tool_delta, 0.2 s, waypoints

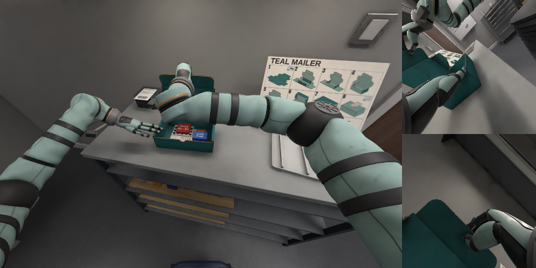R -48 196 459, 9 60 80, 8 -80 59, 0, tips 15 38 101, 19 47 105, 3 46 107. L -236 402 374, 23 97 2, -97 23 -7, 25, tips 47 -87 62, 22 -121 81, 3 -129 86. Base. Head 0 31. Camera 1270, 0 71 70, 100 0 0

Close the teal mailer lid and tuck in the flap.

R501492505494499499500t503520489i497482492m501489495 L499505509496500501485t500500500i500510510m502509510 B500500500 E499500
